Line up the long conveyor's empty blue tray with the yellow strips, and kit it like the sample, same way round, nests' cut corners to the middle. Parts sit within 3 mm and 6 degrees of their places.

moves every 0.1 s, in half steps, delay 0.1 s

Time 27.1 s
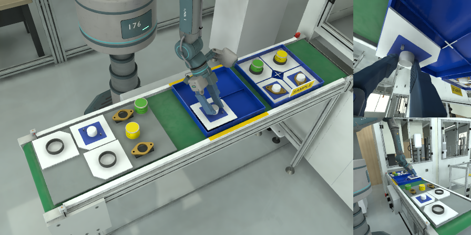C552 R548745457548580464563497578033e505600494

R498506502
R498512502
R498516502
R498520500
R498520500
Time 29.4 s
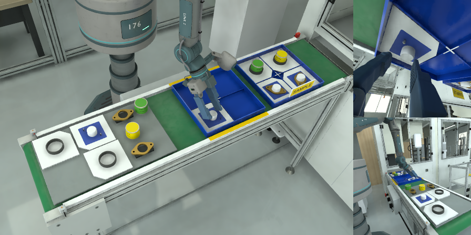C552 R546746456547580463565497576048e504600494

R429458453502528500500
R415468444502534500503
R406478439502538500500
R404484438500538502503
R404488438500538502500
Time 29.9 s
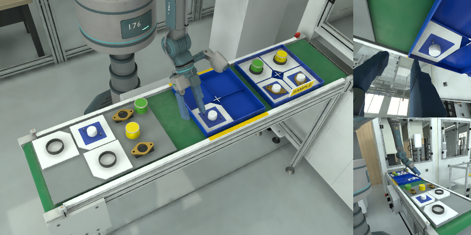C552 R525738442535581452585495553057e491592490

R404492440500538500503
R404494440500538500500
R402496438502538502503
R402498440502538502500
R402500440500538500503
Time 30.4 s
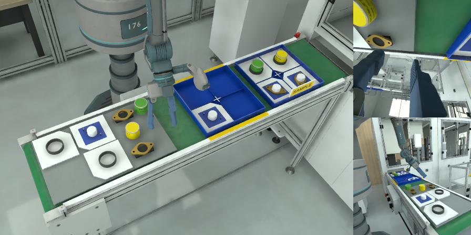C552 R499736425516582445598494520063e478592484

R405502442500538500500
R405502442500540500503
R407504441500540500500
R409506445500538500500
R419508453500538500500
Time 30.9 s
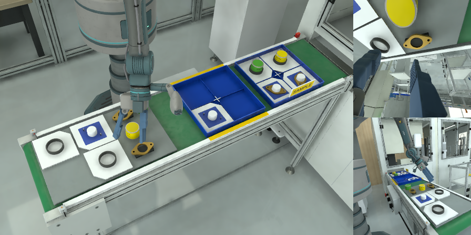C552 R473738408497582444599493484069e467596478

R429510459500538500500
R443512469500534502500
R454510477500530502504
R471508486500522500500
R482504491500514500500
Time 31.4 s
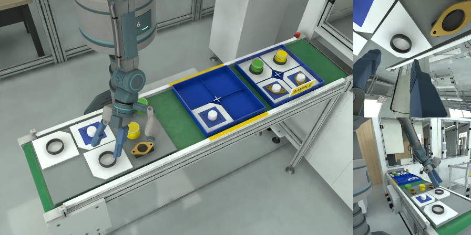C552 R457741398480583448589493455069e463603474

hold
R498498502498502500497
hold
hold
hold
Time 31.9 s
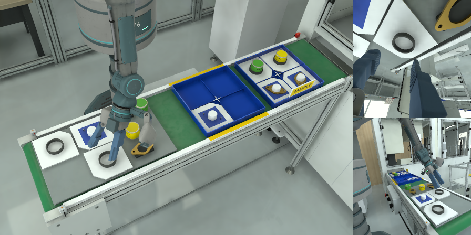C552 R456742397478583449587493451070e463604474

hold
hold
hold
R501496504
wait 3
R501504504
R501512504
R500524502
R500532502
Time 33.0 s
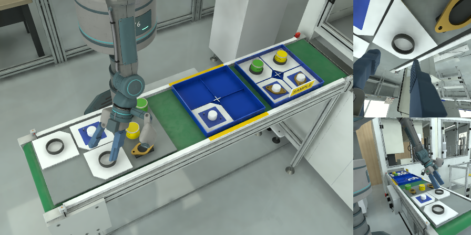C552 R456744397478583449587493451070e463606473

R499534504
R500528502
R501520504
R501510504
hold
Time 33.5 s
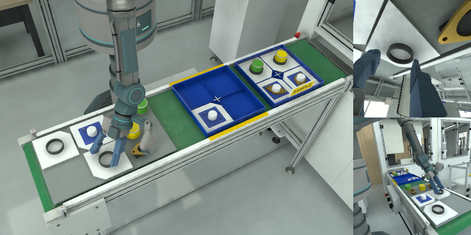C552 R456752397478583449587493451070e464612471

R498500502
hold
R500498502500500500473
hold
R501496504
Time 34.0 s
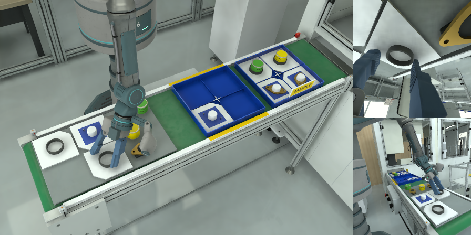C552 R456753397478583449587493451060e464613471

hold
R500490502
R500478502
R499462504
R499448504
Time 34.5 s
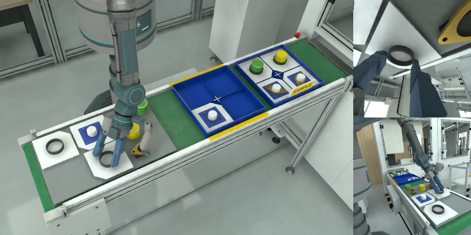C552 R456750397478583449587493451058e464609472

R499446504
R501458504
R501474504
hold
hold
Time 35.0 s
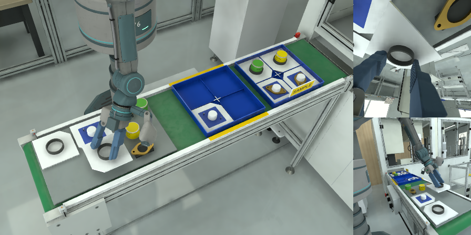C552 R456740397478583449587493451058e463602475

hold
hold
R509494513500496502500
R522494526500490502500
R540492545500482500500
